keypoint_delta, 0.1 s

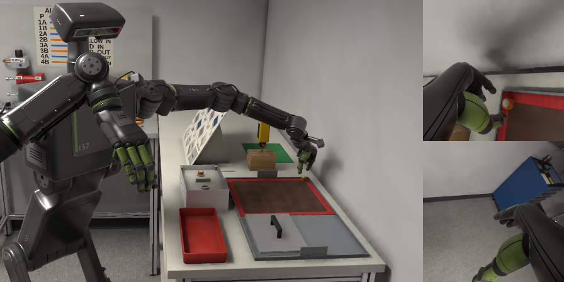R -143 390 897, 0 100 0, 74 0 -67, 96, tips 15 -12 123, 21 106 124, 4 106 125, -13 107 122, -28 104 102. L 395 699 1735, -10 99 10, -71 -1 -70, 21, tips 15 -22 124, 15 -72 125, 7 -43 74, -10 -40 66, -21 -39 60. Base. Camera 754, 2 33 94, 100 -5 0

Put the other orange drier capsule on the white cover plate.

R500500500501500500501500500t500500500 L500503500498499496504499503t501500500m500500500r500500500l500500500 B500500500
